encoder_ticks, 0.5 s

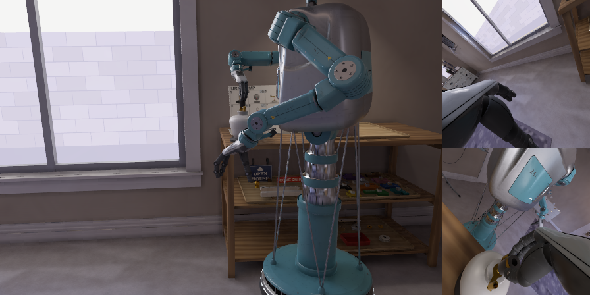R joints 80 38 -76 78 113 -94 -93, 461 -187 959, 0 0 -100, -68 73 0, 21, tips 15 27 124, 24 62 125, 6 63 125. L joints -56 22 21 126 34 -31 -5, 179 374 748, 0 0 -100, -100 0 0, 96, tips 15 12 123, 21 -106 124, 4 -106 125. Torso joints 322. Base. Camera -387 1330 1097, 53 -82 -22, -84 -54 -2
2956,2479,1189,2933,3339,982,990,21,15,27,124,24,62,125,6,63,125,1410,2295,2281,3479,2435,1696,1987,96,15,12,123,21,-106,124,4,-106,125,322,0,0,2048

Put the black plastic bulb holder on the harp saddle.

2949,2480,1188,2930,3335,986,983,7,16,42,120,22,53,123,6,57,123,1410,2295,2281,3479,2435,1696,1987,96,15,12,123,21,-106,124,4,-106,125,322,0,0,2048
